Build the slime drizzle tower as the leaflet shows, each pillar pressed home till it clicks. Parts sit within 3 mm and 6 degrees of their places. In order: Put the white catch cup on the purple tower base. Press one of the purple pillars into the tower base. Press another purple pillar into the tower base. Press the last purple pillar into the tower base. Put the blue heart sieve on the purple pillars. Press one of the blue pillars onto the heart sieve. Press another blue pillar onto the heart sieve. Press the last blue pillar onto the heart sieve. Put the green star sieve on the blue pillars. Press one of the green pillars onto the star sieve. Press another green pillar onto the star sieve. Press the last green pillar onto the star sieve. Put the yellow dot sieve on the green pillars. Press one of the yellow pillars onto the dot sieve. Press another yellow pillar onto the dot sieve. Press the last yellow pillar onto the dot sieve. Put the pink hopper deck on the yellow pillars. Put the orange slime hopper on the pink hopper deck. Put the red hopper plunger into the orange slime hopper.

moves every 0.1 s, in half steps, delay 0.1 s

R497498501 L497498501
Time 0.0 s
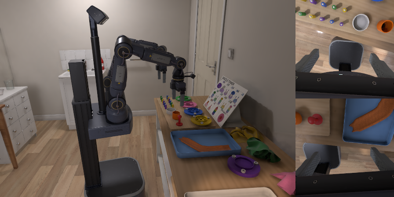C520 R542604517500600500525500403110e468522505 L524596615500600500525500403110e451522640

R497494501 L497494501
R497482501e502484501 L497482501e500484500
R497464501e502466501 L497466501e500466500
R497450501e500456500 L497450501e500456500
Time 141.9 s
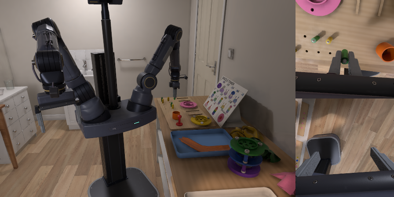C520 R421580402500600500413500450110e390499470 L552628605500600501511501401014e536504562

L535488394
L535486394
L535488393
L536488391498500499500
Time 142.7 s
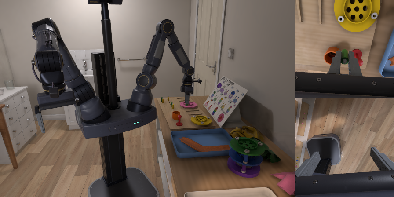C520 R421580402500600500413500450110e390499470 L567624560500600501510501400014e526499557

L536492391
L536492391
L535490393
L537486393
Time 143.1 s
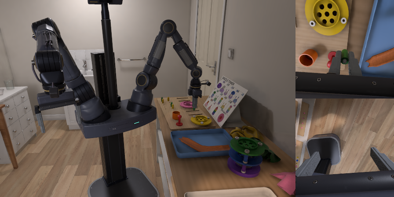C520 R421580402500600500413500450110e390499470 L575622536500600501510501401014e532501550

L537486393
L536488395
L536488395
L535488397
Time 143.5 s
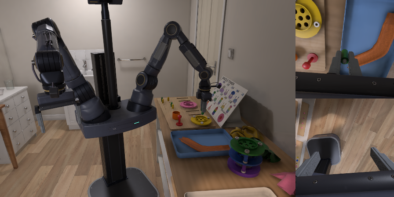C520 R421580402500600500413500450110e390499470 L583620513500600501510501401014e538504540

L536488395
L535488393
L536488391
L535488393
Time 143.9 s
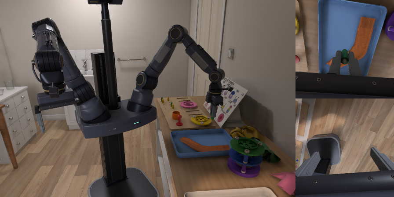C520 R421580402500600500413500450110e389499470 L591617491500600501510501401014e544510526

L535490393
L534492396
L534494396
L535494394
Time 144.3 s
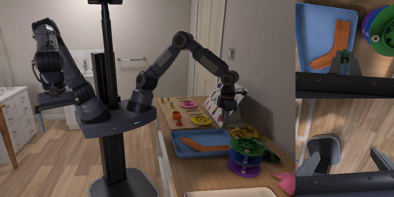C520 R421580402500600500413500450110e389499470 L598616468500600501510501401014e548520512

L531502410
L522508433
L512508463
hold
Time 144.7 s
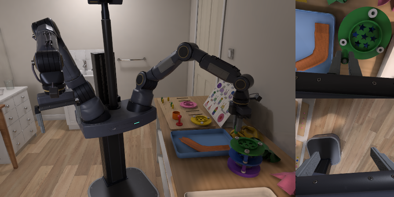C520 R421580402500600500413500450110e389499470 L604617450500600501510501401014e551531501

hold
hold
hold
hold
L501498503
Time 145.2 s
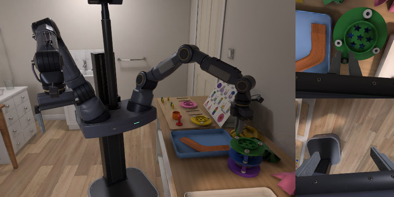C520 R421580402500600500413500450110e389499470 L604617450500600500510500401014e551531501

L500498504
hold
hold
hold
B504498500
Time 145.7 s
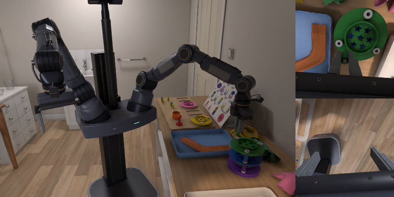C520 R421580402500600500413500450110e389499470 L604617450500600500510500401014e551531502

B515493500
B530486500
B540481500
B541480500
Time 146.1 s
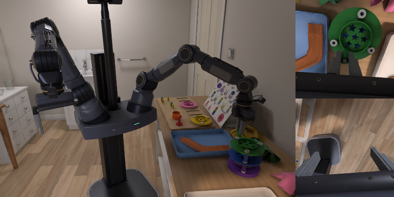C520 R422580393500600500413500450110e391499458 L605617442500600500510500401014e552531490

B534483499
B521490499
hold
hold
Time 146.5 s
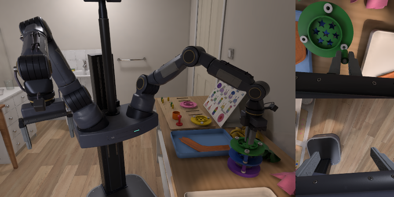C520 R422580378500600501413500450110e391499448 L605617427500600501510501401014e553530479

hold
hold
hold
hold
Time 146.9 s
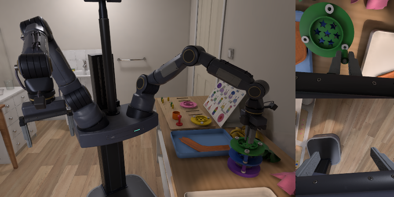C520 R423580379500600500413500450110e391499448 L606617428500600500510500401014e553531479

hold
L500516504
L502532505
L500532504
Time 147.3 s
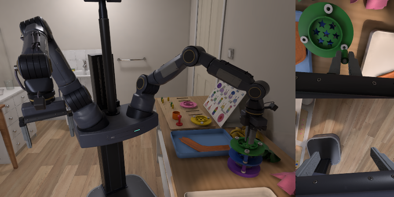C520 R422580379500600500413500450110e391499448 L606619428500600500510500401014e554532478

L499520502
L499514502
L498514504
hold
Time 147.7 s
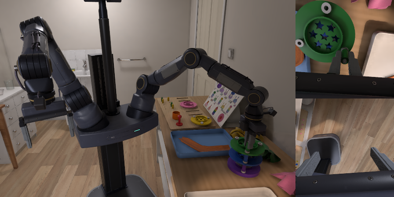C520 R423580379500600500413500450110e391499448 L606624428500600500510500401014e554533478

hold
hold
L498504504500500500514
hold
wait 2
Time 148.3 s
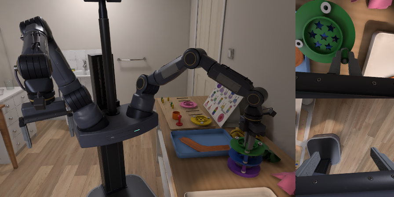C520 R422580379500600500413500450110e391499448 L606624428501600500510500400017e554533478

hold
hold
L499480502
L499450502
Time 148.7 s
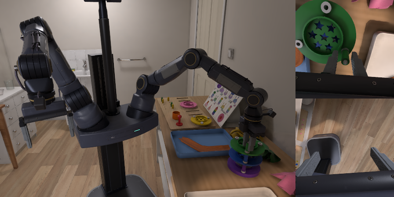C520 R423580379500600500413500450110e391499448 L606624428500600500510500401028e554533478

L498420508
L492404521
L483420547
L475460581
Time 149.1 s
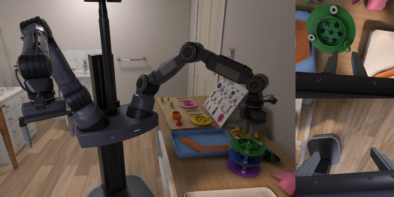C520 R423580379500600500413500450110e391499448 L604607433501600500510500401028e550523484

L471496604
L467510611
L468514609
L467516611
